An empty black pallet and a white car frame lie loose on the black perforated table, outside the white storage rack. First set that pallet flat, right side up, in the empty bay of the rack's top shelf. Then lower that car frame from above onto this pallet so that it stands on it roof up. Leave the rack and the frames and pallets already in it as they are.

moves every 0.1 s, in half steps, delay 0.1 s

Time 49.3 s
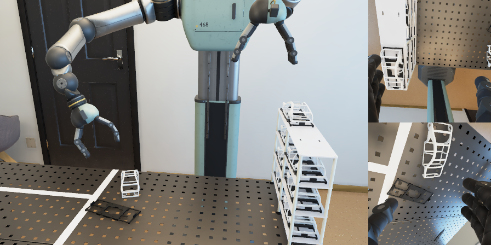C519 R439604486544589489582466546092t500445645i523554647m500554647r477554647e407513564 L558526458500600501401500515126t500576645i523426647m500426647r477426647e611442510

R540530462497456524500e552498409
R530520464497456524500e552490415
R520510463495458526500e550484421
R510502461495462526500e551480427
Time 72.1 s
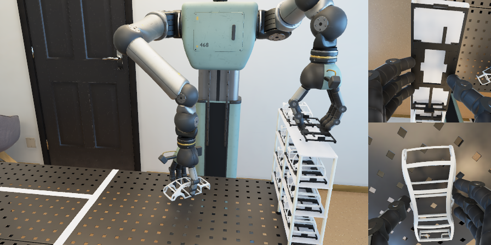C519 R507634478500600499447501585059t500464649i523543647m500541649r477543646e458518516 L587562434500600500401500514045t500534645i523471646m500471646r477471646e613473504

hold
R498498502 L498498504
hold
hold
R498498502 L498498504
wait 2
R500508502502500500500 L496510504
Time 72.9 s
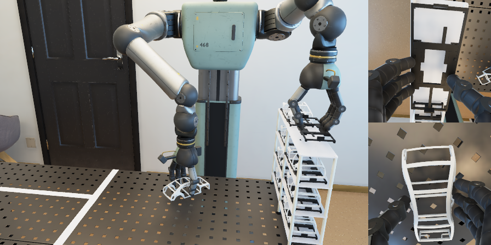C519 R506634478500600499447501585059t500464649i523543647m500541649r477543646e458518516 L586562434500600500401500514045t500534645i523471646m500471646r477471646e613473504

R500514502502500502500 L494520504498500498500
R500516502 L496524504
R498512502 L496520502
R500508504 L498516502500502500500
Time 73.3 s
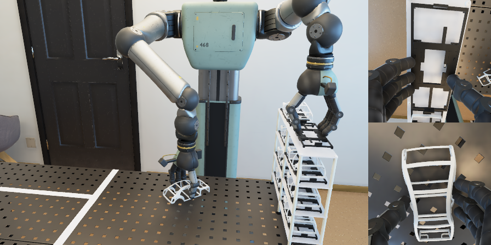C519 R506637478500600500447500585059t500464649i523543647m500541649r477543646e460520516 L586567434501600500401501514045t500534645i523471646m500471646r477471646e614475503

R500504502 L498512504
L500508504
L500504504
hold
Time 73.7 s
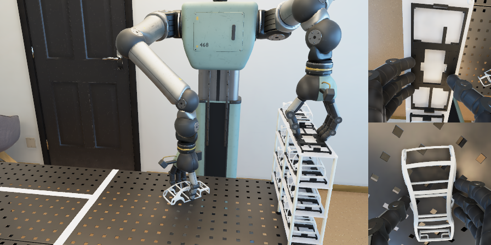C519 R507638478500600500447500585059t500464649i523543647m500541649r477543646e460521516 L586570434501600500401501515045t500534644i523471646m500471646r477471646e614476503

hold
R498498502t500502500m500497500 Lt500486497i500506499m500506499r500506499
R498496502t500499500m500499500 L500496504t500499500i500494501m500494501r500494501
Rm500501500r500501500 L500494504t500515501i500481501m500481501r500481501
Rt500499500i500501500m500501500 Lt500521501i500479501m500479501r500479501
Rt500499500i500502500m500502500r500502500 L498494504t500521500i500481499m500481499r500481499
